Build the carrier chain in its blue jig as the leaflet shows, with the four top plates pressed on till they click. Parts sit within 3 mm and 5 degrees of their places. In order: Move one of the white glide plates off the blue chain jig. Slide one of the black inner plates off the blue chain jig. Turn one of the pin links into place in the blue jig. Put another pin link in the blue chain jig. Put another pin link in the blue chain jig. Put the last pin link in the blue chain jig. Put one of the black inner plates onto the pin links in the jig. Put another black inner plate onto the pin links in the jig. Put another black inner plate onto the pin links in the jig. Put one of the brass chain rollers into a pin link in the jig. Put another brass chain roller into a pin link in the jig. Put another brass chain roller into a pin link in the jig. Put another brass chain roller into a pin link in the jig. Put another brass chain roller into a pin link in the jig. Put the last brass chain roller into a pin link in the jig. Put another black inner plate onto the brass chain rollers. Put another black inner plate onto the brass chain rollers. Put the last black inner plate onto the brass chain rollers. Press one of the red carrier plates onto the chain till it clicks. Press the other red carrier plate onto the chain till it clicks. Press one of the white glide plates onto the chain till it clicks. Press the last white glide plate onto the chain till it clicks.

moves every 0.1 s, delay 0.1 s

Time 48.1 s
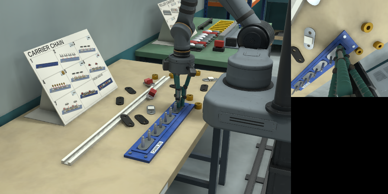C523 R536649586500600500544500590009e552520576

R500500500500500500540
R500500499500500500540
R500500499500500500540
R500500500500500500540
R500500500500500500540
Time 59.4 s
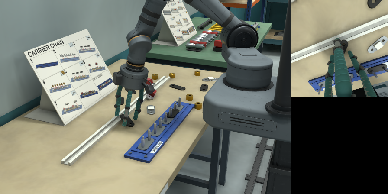C523 R483651558483598508507493599066e525528552

hold
hold
R500501500500500500460
R500500500500500500460
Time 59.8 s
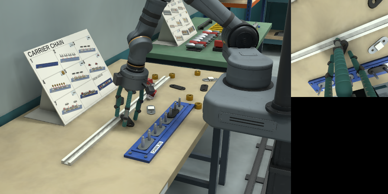C523 R483651558483598508507493599065e525528552

R500500500500500500460
R500500500500500500460
R500500500500500500460
R500500500500500500490
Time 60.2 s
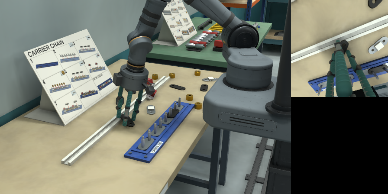C523 R483650558483598508507493599049e525527552

R500500500500500500490
R500500500500500500490
R500499500
R501492500500502500500
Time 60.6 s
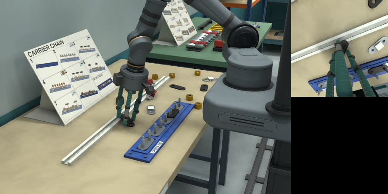C523 R483650558483598508507493599049e525527552

R502483499499505499500
R508480497497510498500
R514482496496514498500
R519485495496516498500
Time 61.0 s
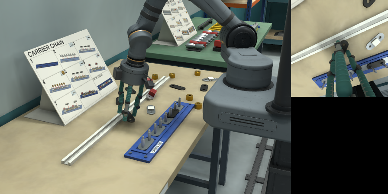C523 R486643557485599507521496598049e529521552

R523488494496517497500
R524490493496517497500
R525491492497517497500
R525492492497517497500
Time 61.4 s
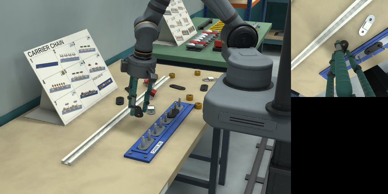C523 R496638553490599505545500589049e537517552

R525494493497516497500
R526496493497516497500
R526497492497517496500
R524497493497516496500
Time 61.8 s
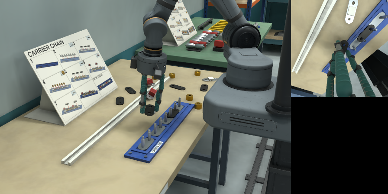C523 R506636551494600503564501577049e543514551

R521499494498514497500
R517502495498512498500
R512503496499510498500
R507503498499507498500
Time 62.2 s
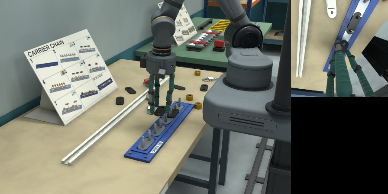C523 R515636548499600501579500561049e546513550

R503503499499504498500
hold
hold
hold
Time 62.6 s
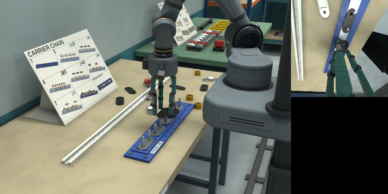C523 R516637547501600500581499558049e545513550

R499503501500501501500
R499507502
R499509501
R500509500
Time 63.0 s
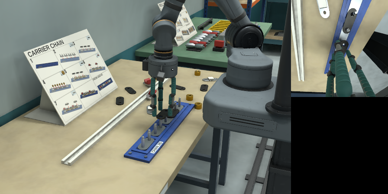C523 R515640548500600500582500557049e543515550

R500509500
R500509500
R500511500
R500514500
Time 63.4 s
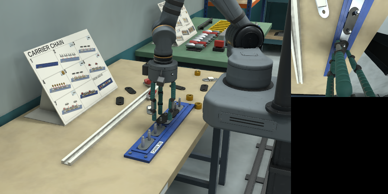C523 R515644548500600500582500557049e540517550

R500513500
R500510500
R500506500
hold
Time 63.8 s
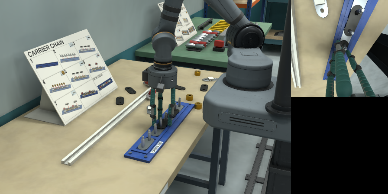C523 R515649548500600500582500557048e537520549

hold
R500500500
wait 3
R500500500500500500517
hold
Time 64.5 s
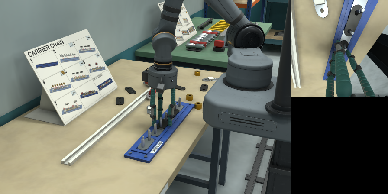C523 R515649548500600500582500557051e537520549

hold
hold
hold
hold
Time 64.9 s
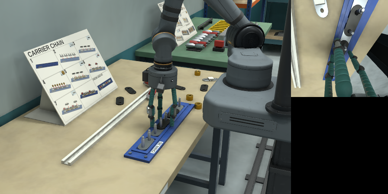C523 R515649548500600500582500557066e537520549

R500496500
R499485501500498500500
R496473505500496500500
R490466514500495500500
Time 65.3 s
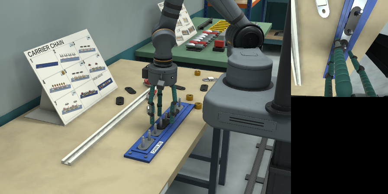C523 R515642549500600500580500560066e541516551

R483466524500493499500
R477474533500492499500
R472484538501493500500
R470492541501493500500
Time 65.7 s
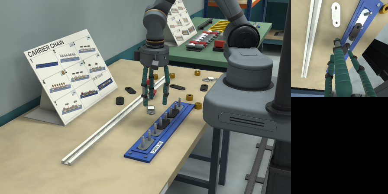C523 R506631561500600500573501568066e544512558

R470498542501493500500
R470503542501493500500
R471507541501493500500
R471509541501493500500
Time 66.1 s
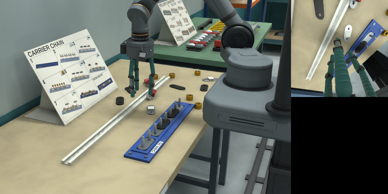C523 R492632581501600499565500576066e534518567

R471511541501493501500
R471514540501492501500
R472517539501492501500
R474518536502493501500
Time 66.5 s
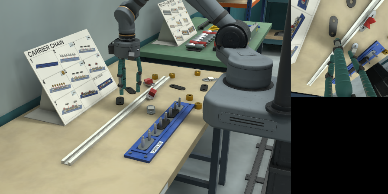C523 R481637596501600499557501582066e523528577

R478519531502494501500e483529517
R483519524501495501500e486525514
R488517517501496501500e488519510
R492513509501497501500
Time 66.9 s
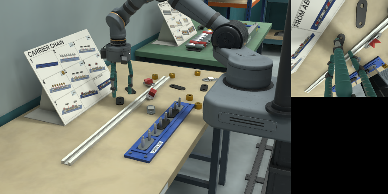C523 R474645607501600499550500587066e516539584

R496509504501498501500
hold
hold
hold
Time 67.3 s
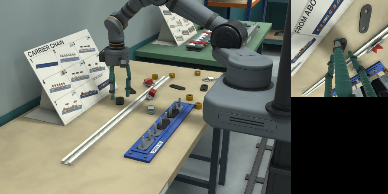C523 R473647608500600500548500588066e515540585

R500507501
R500512501
R500513501
R500510500
